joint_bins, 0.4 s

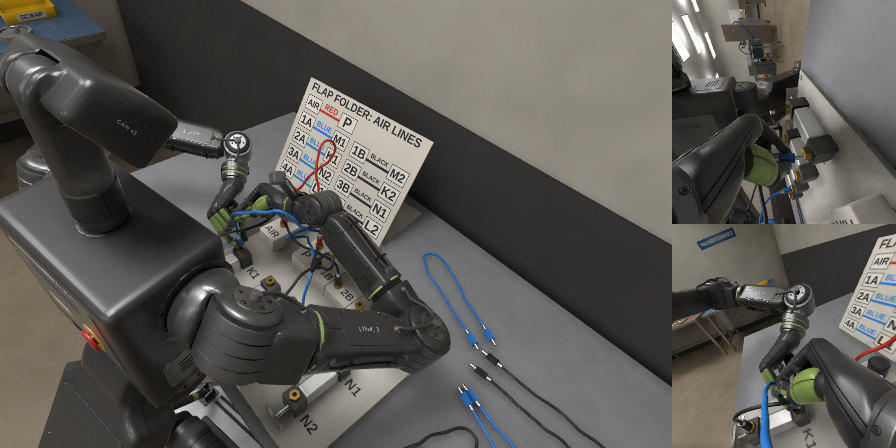R joints 55 32 -66 120 85 -47 45, 302 90 160, -60 56 -58, 69 73 -1, 0, tips 14 40 125, 17 50 125, 6 45 63, -10 43 56, -22 42 51. L joints 71 49 -89 103 -43 84 18, 298 94 82, -16 -78 -60, 98 -17 -3, 0, tips 10 -37 123, 16 -58 126, 7 -45 63, -10 -43 56, -22 -42 52. Torso joints 415. Base. Camera -120 -462 826, 58 40 -71, 61 -79 6

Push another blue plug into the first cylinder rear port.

128 128 128 128 128 128 128 0 128 128 128 128 128 128 128 128 128 128 128 128 128 128 128 127 128 128 127 127 128 127 1 128 128 128 128 128 128 128 128 128 128 128 128 128 128 128 128 128 128 128
